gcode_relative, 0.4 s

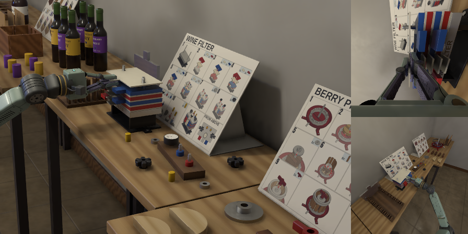R 717 -155 150, 89 45 1, 1 0 -100, 3. Base. Camera 876 -1866 655, 3 94 -34, 100 -2 3

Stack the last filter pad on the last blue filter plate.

G91 G1 X0.0 Y0.1 Z-7.2 A0.0 B0.0 C0.0 S0.0
